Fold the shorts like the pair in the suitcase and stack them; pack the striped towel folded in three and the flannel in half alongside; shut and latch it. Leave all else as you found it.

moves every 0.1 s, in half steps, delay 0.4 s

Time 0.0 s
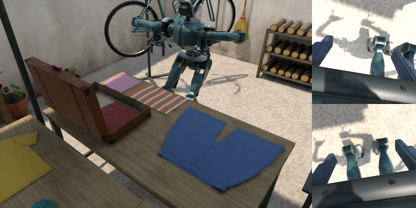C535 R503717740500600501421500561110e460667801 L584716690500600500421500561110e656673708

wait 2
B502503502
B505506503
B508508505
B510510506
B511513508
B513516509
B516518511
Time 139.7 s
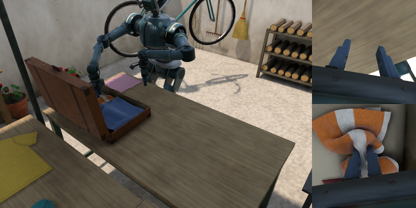C535 R396752636508599493565500576012e401675711 L479726636500600500488500599049e549661610

hold
hold
R492510508503500503510
R492510508503500503514
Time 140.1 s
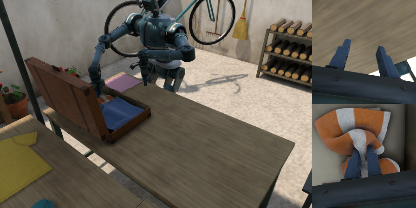C535 R396753636502600499565500576012e404675707 L479726636500600500488500599049e549661610

hold
R498510505501500503514
hold
R498508504502500501518
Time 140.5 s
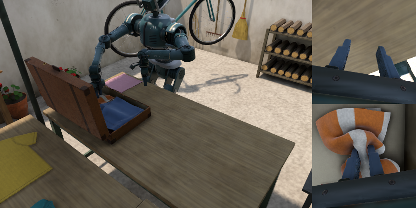C535 R395753636501600499565500576021e404675707 L479726636500600500488500599049e549661610

hold
R503508503504500502518
R505508504
hold
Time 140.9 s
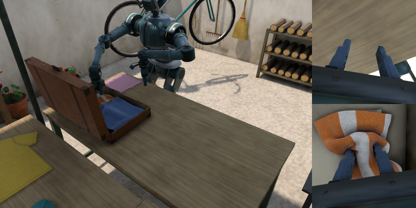C535 R395753636499600499565501576043e404675708 L479726636500600500488500599049e549661610

hold
hold
R505496502
R506484501
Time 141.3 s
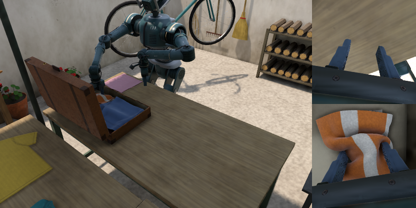C535 R394753636498600501565501576065e405675707 L479726636500600500488500599049e549661610

R507474499499500497500
R508464497
R508454497499498497500
R510446498500498496500
R512442498498500495500
R511440500496500494500
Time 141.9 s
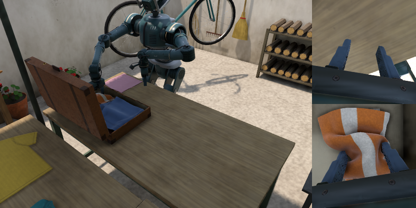C535 R395750637499600501565500576065e403673708 L479726636500600500488500599049e549661610

R513442501494500493500
R512444503494500493500
R511452505496500494500
R509458504496500494500
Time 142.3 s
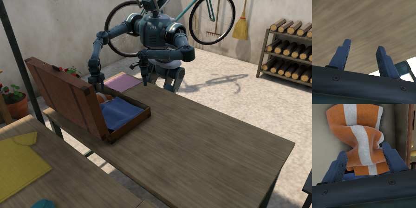C535 R397739636501600500565499576065e400667709 L479726636500600500488500599049e549661610

R509468504
R507474503499500497500
hold
hold
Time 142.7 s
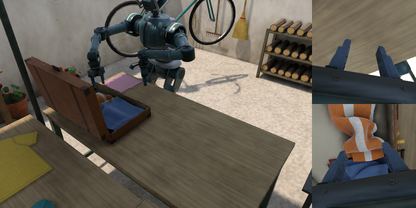C535 R399727637506600496565500576065e396661713 L479726636500600500488500599049e549661610

R500500500
R500500500
L496500498500502500503
R492500503499502502500 L481500494501508503500
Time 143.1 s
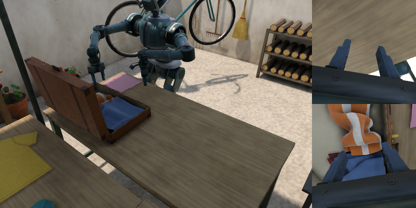C535 R401722637508600494564499576065e395658715 L479726636500600500488500599049e549661610

R484502506501504503500 L464500488501514507504
R479502508501504503500 L453500484500516509500
R479504508503504503500 L447500481500520509503
R479506508503506503500 L443500482500522509500
R479506508503506503500 L440500483500522509503
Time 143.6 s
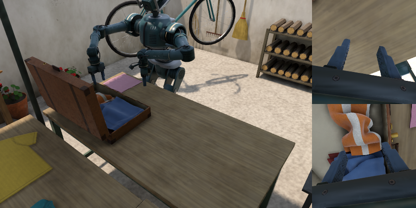C535 R400722638507600494565499576065e395658715 L477726636500600500490500600052e548661610

R476508511503506503500 L434500482502524512500
R476510511505508504500 L427500481501528513504
R478512510505508504500 L426500481501530513500e455500502
R480514511503508503500 L423502482501530513500
